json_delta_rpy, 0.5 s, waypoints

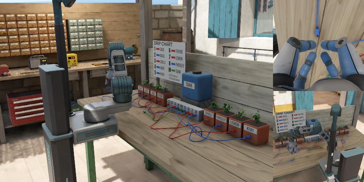R 366 436 969, 0 0 -100, 83 -56 0, 22, tips 0 -21 158, 21 0 158, 0 21 157, -21 0 158. Base. Camera -435 -1427 1466, 45 86 -24, 88 -48 -3

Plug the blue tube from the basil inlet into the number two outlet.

{"arm": {"position": {"x": -11.2, "y": 40.2, "z": -67.7}, "rotation": {"roll": -0.2, "pitch": 0.2, "yaw": 0.4}, "thumb": {"thumb_x": 0.0, "thumb_y": 0.1, "thumb_z": 0.0}, "index": {"index_x": 0.3, "index_y": 0.0, "index_z": 0.1}, "middle": {"middle_x": 0.0, "middle_y": -0.1, "middle_z": 0.0}, "ring": {"ring_x": -0.6, "ring_y": 0.0, "ring_z": 0.0}}}
